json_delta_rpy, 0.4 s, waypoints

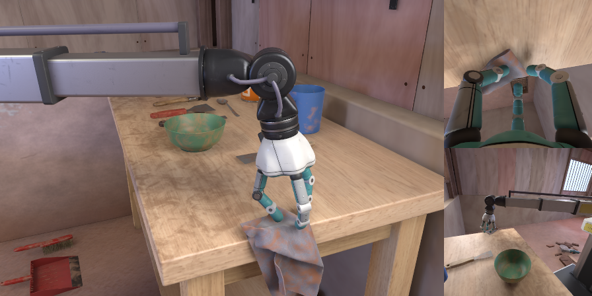R 865 -407 20, 14 -10 -98, 80 -57 18, 35, tips 0 -26 146, 22 13 147, -21 13 147. Camera 575 -876 378, 30 87 -39, 94 -34 -3

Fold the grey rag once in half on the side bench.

{"arm": {"position": {"x": 0.2, "y": -7.9, "z": 0.0}, "rotation": {"roll": -0.5, "pitch": -0.5, "yaw": 0.1}, "grip": 0.27, "thumb": {"thumb_x": 0.0, "thumb_y": -5.0, "thumb_z": 1.9}, "index": {"index_x": 0.3, "index_y": 0.1, "index_z": 0.1}, "middle": {"middle_x": 0.0, "middle_y": -0.2, "middle_z": 0.0}}}
